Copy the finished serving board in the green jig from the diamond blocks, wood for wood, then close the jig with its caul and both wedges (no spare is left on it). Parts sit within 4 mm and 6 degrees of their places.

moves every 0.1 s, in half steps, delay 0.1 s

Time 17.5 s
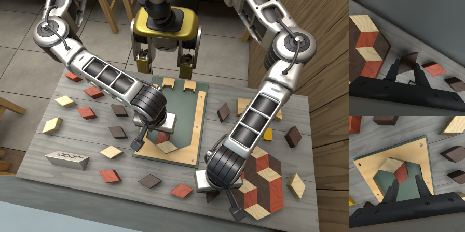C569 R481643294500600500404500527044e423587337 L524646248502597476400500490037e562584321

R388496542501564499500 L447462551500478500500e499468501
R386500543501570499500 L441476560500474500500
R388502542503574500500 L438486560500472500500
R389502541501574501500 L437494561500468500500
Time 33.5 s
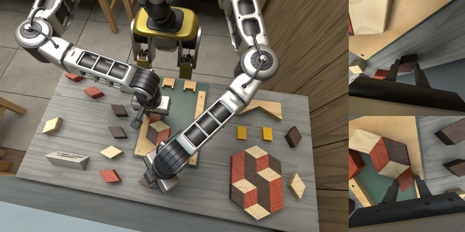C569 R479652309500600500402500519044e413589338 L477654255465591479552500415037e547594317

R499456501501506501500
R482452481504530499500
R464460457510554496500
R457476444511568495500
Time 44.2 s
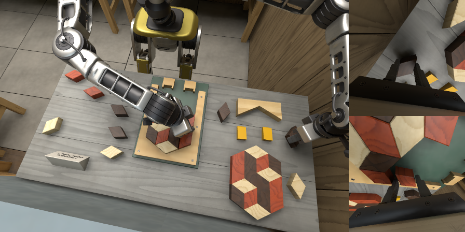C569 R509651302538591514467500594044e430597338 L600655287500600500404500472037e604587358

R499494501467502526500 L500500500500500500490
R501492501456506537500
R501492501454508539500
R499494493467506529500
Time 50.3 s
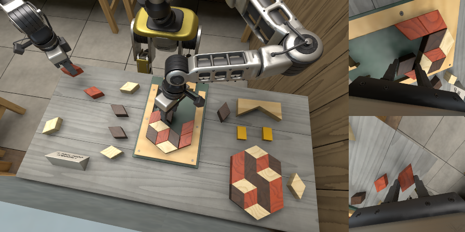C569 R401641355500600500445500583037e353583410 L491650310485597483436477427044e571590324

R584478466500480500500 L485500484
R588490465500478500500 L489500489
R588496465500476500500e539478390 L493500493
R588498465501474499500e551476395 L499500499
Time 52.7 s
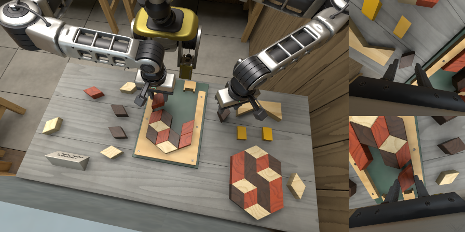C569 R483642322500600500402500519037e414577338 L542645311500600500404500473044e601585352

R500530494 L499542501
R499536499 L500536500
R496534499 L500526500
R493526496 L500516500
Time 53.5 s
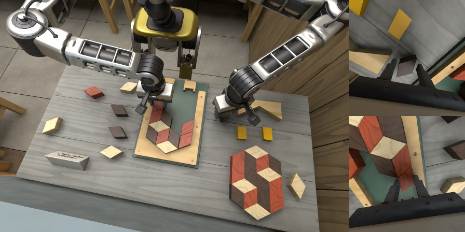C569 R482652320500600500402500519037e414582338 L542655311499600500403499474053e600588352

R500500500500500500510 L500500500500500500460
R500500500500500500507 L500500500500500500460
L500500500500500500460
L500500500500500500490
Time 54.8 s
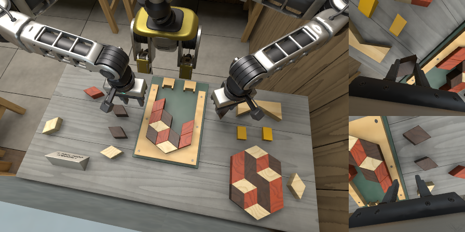C569 R459641317500600499402500518044e393576346 L537641310500600500405500469037e598584348

R372502480500496500500 L430482485499470499500
R372502480 L427488485500468500500
R373500478501498501500e466506533 L427494485499468501500e444492448
R374500480501498501500e452500554 L427498485499468501500
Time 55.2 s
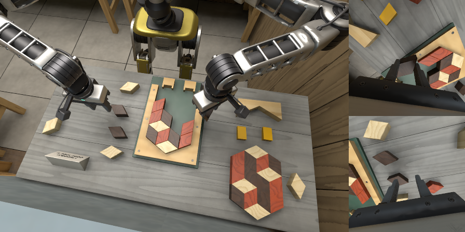C569 R431641313501600499401501516044e375578359 L522637307500600500414500449037e588583336

R373500481e458504552 L430504485500470500500
R373500481500498500500e465504548 L435506488500472500500
R380502480500496500500 L446512488499478501500
R390506481 L458518491499484501500
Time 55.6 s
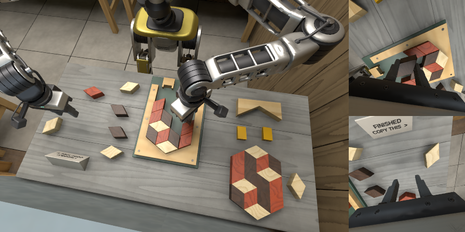C569 R403641308501600500401501514044e366578370 L507637304500600500428500431037e575582327

R417516486 L473518495500488500500
R449524491 L486518497
R479518495 L494512497500498500500
hold
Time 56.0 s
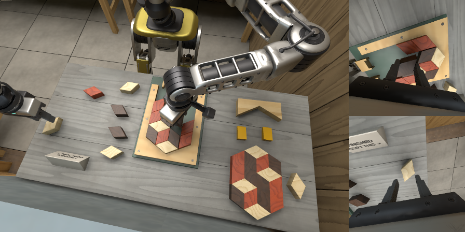C569 R384644305501600500401501513044e363581374 L500641303500600500434500425037e569584323

hold
hold
R500500500
R500502500499500501509
R500516500 L503504500
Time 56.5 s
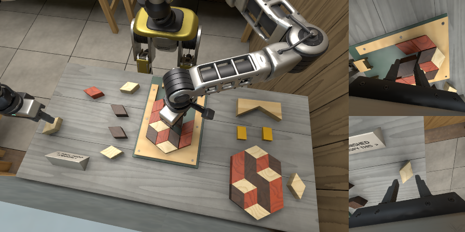C569 R384645305501600500401501513044e363581374 L500642302500600500435500424037e569585323

R500530500501498501500 L503510500
R501538499 L500518500
R501534499 L500524500
R500526500 L500528500
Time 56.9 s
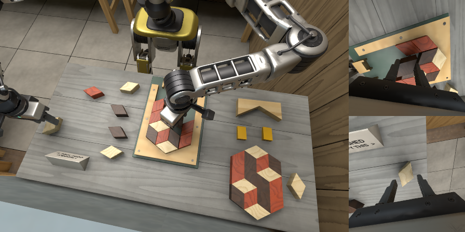C569 R384651305500600500401499512053e364583373 L500644302500600500434500424037e569586323

R500514500 L500530500
R500506500 L500526500
L500520500
L500512500
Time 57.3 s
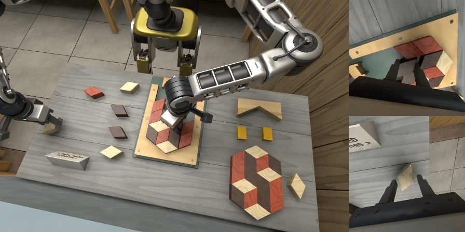C569 R384654305500600500401499512053e364584372 L500650302500600500434500424037e569588323

L500506500
hold
hold
R500500500500500500460 L500500500501500501510
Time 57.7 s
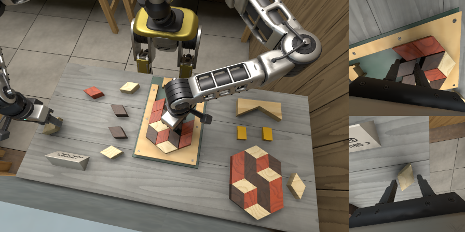C569 R384654305500600500401500512053e364584372 L500652303500600500434500424037e569589323

R500500500500500500460 L500500500501500501507
R500500500500500500462
hold
R500498500 L500500500496498501500
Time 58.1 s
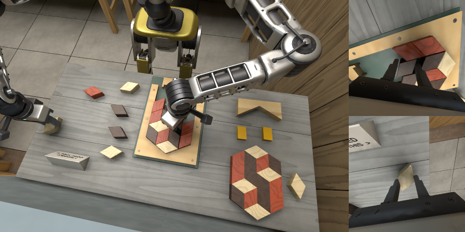C569 R384654305500600500401499512037e364584372 L500652303500600500434500425044e569589323

R500480500 L500496500487498510500
R504460501 L500492500480500517500e538492519
R518440502500502500500 L501492501477500519500
R538432502500506500500e503470497 L500492500480500519500
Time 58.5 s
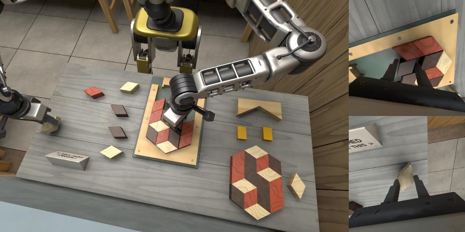C569 R384650305500600500401500512037e364583373 L500651302493599492435489424044e573589326

R566442502500512500500e509472489 L494496494489500511500
R590460504500520500500e519476473 L489498486
R600480506500524500500 L488500484
R603490506500526500500 L489498486
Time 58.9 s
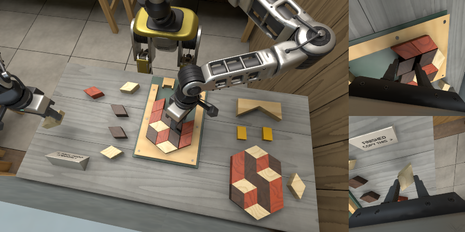C569 R397638306499600500402499521037e366577370 L499650301485597482437477426044e577589328

R605496504500528497500 L492500491
R606498503500530497500 L494500494
R605500504499530499500 L500498500
R606500506500532500500 L504492504
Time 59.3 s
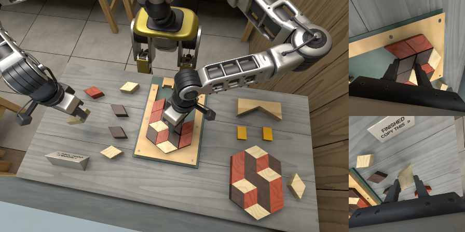C569 R420637307500600500409500541037e373576361 L497650299485597482437477426044e575589327

R606500506500534500500e556492451 L506474503
R605500504499534499500e563488453 L510458493501496499500
R605500504499534499500 L530456465507484496500
R605500504501534499500 L552464436511474492500
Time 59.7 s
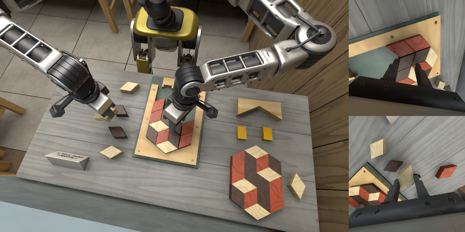C569 R443637308500600499421500562037e385574350 L498645299485597482438477425044e576586327

R606498503500534500500 L568480418516466490500
R605500504499532499500 L572494413519460490500
R605500504499530499500 L571498415517462492500
R606500506499530499500 L563500422514468492500
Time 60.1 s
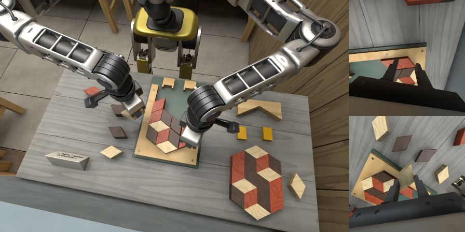C569 R466637309500600500439500579037e403574342 L512640283495600492457490410044e575584327

R606500506499528499500 L550500440510478496500
R603502506499526499500 L535500458506486497500
R595506506500522500500 L519500479
R582512504500518500500
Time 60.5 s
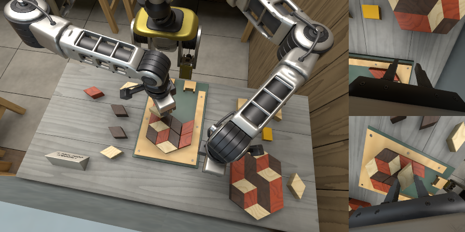C569 R489637310500600499458501591037e423574337 L523640269499600500474500404044e571584324

R557520501499512499500
R531522500499508499500
R513514499
R503506500 L499500499500498500500
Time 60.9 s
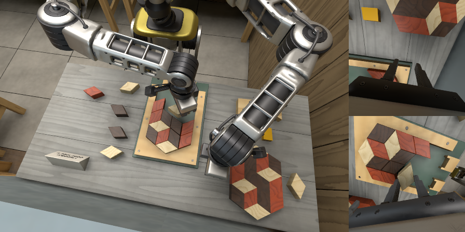C569 R503641311500600499467501594037e436577337 L524640269500600500474500403044e570584324

hold
hold
hold
hold
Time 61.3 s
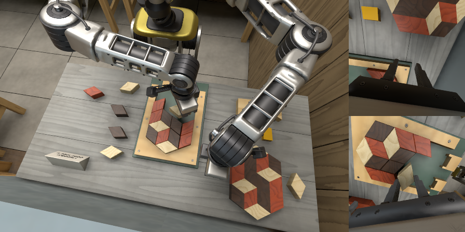C569 R503642311500600499467501595037e436578337 L524640268500600500475500403044e570584324

R501508501
R501518501501500499500
R501532501
R499538499
R497536497
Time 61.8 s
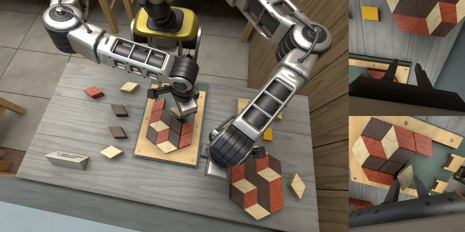C569 R503645311501600500468500595037e436580337 L524640268500600500475500403044e570584324

R496526496
R497516497
R497506497
hold
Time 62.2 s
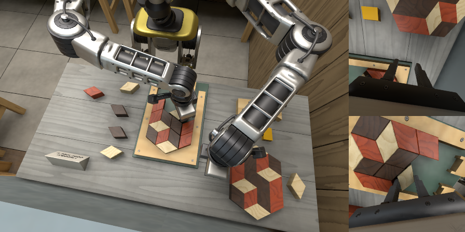C569 R503651311501600500467500595037e436583337 L524640268500600500475500403044e570584324

R499502499
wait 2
R499502499500500500510
R499502499500500500507
hold
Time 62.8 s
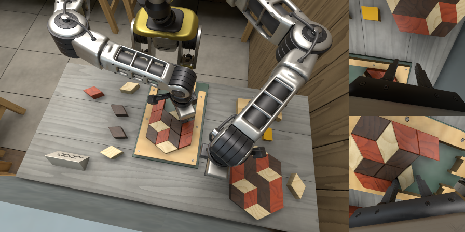C569 R502652310500600500468500595047e436583337 L524640268500600500475500403044e570584324

hold
R500498500493500498500
R500494500479500495500
R500492500470500490500e470468498
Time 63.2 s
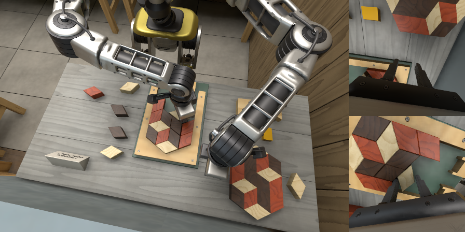C569 R502652310501600496468504595044e436583337 L524640268500600500475500403044e570584324

R501492501470500490500e472472500
R503494497479500493500e486486500
R504496487
R507498482
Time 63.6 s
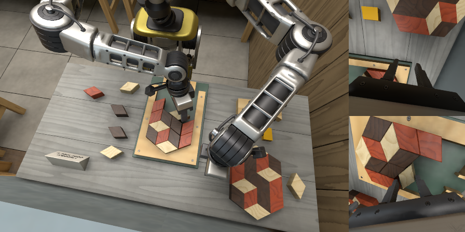C569 R503650310508597478469524592044e430578337 L524640268500600500475500403044e570584324

R507500482
R506502486
R504500490
R501498496 L490500504500502500500
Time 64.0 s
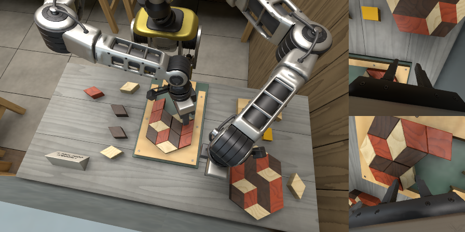C569 R504650306508597478468523592044e432579337 L524640268500600500475500403044e570584324

R499496504 L473500509500506500500
R494482508 L450500518500510500500
R493462507 L427500526500516500500
R470454515503504500500 L412500533500522500500
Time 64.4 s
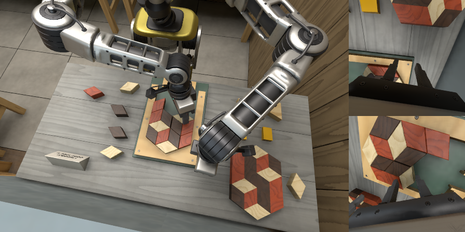C569 R503647307508597478468523592044e432578337 L516640271500600500470500405044e568584323

R433460534504508501500 L405502534500526500500
R404474551507510502500 L400502535500528500500
R392488558510514502500 L400500535500530500500
R386498560511516503500 L400500535500530500500
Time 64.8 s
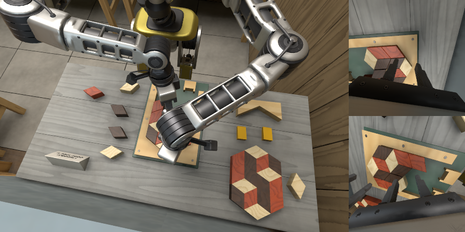C569 R488640315506598481474520594044e418571338 L495640279500600500451500413044e557584319

R384502562513516504500e399484534 L400500535500532500500e427492488
R384504562513516504500 L400500535500532500500
R386502560513518502500 L400500535500532500500
R387502562513518502500 L400500535500530500500
